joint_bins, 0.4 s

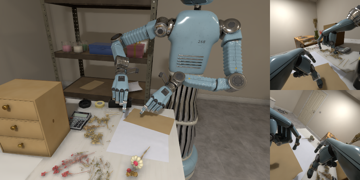R joints -22 68 0 121 44 -30 20, 405 -347 100, 2 1 -100, 98 21 2, 47, tips 16 40 127, 16 138 127, 7 69 81, -9 63 72, -20 61 62. L joints 39 14 -79 105 -13 -58 100, 356 -236 66, -15 -52 -84, -94 34 -4, 48, tips 16 -40 127, 16 -139 127, 7 -69 81, -9 -62 71, -21 -60 63. Torso joints 411. Camera 1050 -206 493, -90 -12 -42, -15 99 3

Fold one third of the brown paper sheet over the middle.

147 101 95 108 106 138 114 110 128 128 128 128 128 128 128 128 128 128 128 128 128 128 128 103 143 139 110 109 171 152 114 128 128 128 128 128 128 128 128 128 128 128 128 128 128 128 128
